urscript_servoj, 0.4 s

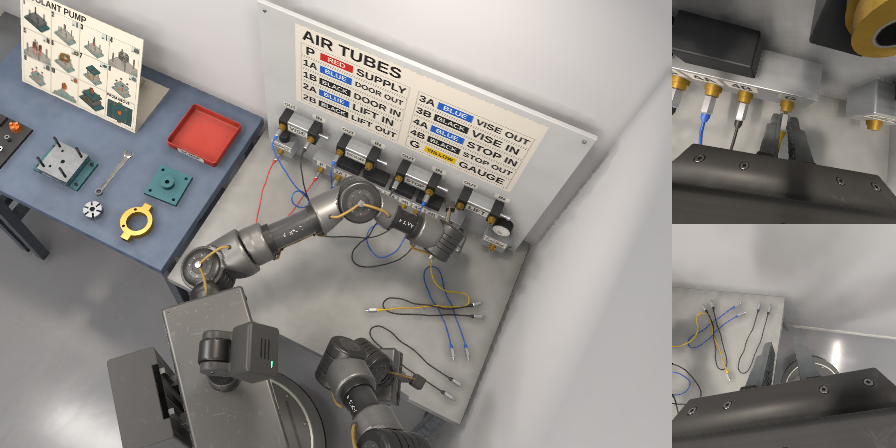R joints 149 7 -106 132 -70 23 55, 406 -120 280, 43 -21 -88, -43 -90 0, 28. L joints 105 10 -129 64 -69 -3 10, 721 275 77, 38 38 -85, 70 -71 0, 12. Torso joints 656. Base. Camera 110 -330 1692, 18 40 -90, 95 -32 5
servoj([2.5938, 0.1172, -1.8553, 2.3100, -1.2189, 0.3965, 0.9563]) # right
rq_move(190) # right
servoj([1.8297, 0.1686, -2.2440, 1.1236, -1.2024, -0.0573, 0.1726]) # left
rq_move(226) # left
set_torso([0.656])
set_base([0.000, 0.000, 0.0000])

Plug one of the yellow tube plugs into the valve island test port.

servoj([2.5933, 0.1151, -1.8554, 2.3081, -1.2191, 0.3968, 0.9560]) # right
servoj([1.8310, 0.1700, -2.2460, 1.1308, -1.2037, -0.0763, 0.1823]) # left
rq_move(254) # left
